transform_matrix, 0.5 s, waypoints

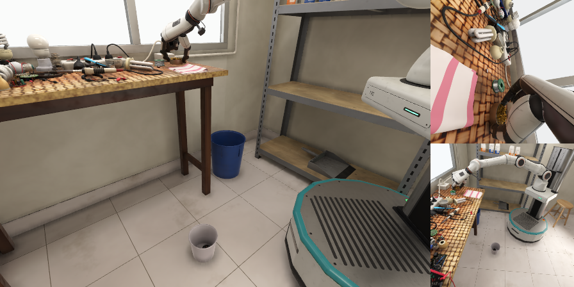R 877 -456 775, 12 -51 -85, 98 17 4, 34, tips 21 28 176, 20 103 177, 9 63 89, -14 59 80, -31 59 73. Camera 579 592 899, 8 -88 -48, -99 -10 2
matrix: -0.122 0.985 0.124 0.877 0.840 0.169 -0.515 -0.456 -0.528 0.041 -0.848 0.775; gripper: 0.034; thumb: 0.021 0.028 0.176; index: 0.020 0.103 0.177; middle: 0.009 0.063 0.089; ring: -0.014 0.059 0.080; little: -0.031 0.059 0.073

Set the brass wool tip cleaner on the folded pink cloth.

matrix: -0.122 0.985 0.124 0.871 0.840 0.169 -0.515 -0.446 -0.528 0.042 -0.848 0.818; gripper: 0.018; thumb: 0.024 0.065 0.166; index: 0.026 0.066 0.167; ring: -0.014 0.060 0.079
